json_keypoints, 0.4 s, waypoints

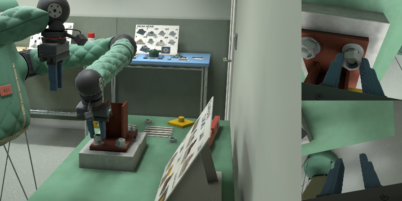R 659 -520 335, 0 0 -100, 14 -99 0, 28. L 670 -262 108, -1 31 -95, -100 -3 -1, 29. Camera 1267 -1611 602, -28 93 -24, 96 29 2
{"right": {"points": [658.7, -520.0, 455.4, 655.2, -496.1, 335.4, 662.0, -543.6, 335.4]}, "left": {"points": [670.7, -299.6, 222.1, 645.5, -263.2, 107.9, 694.6, -261.5, 108.2]}}

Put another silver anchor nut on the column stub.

{"right": {"points": [658.6, -519.9, 455.4, 655.1, -496.1, 335.4, 661.9, -543.5, 335.3]}, "left": {"points": [658.0, -297.7, 220.5, 659.7, -259.2, 106.4, 678.8, -265.0, 106.5]}}
